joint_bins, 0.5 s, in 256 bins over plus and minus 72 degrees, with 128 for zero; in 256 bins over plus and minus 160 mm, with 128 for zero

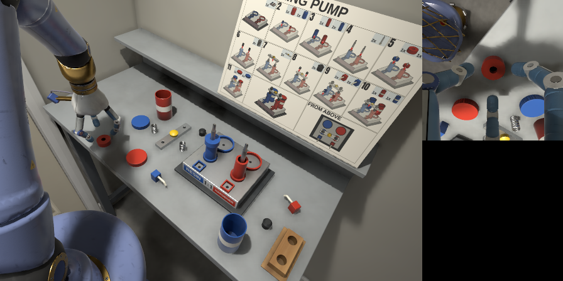R joints -36 27 7 109 -4 44 41, 385 293 54, 0 0 -100, 100 9 0, 57, tips 0 -36 146, 32 18 147, -31 18 147. Torso joints 530. Base. Camera 105 -231 589, 61 32 -73, 54 -84 8

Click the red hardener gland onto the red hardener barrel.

127 133 127 129 127 121 129 102 128 128 128 128 128 128 128 128 128 128 128 128 128
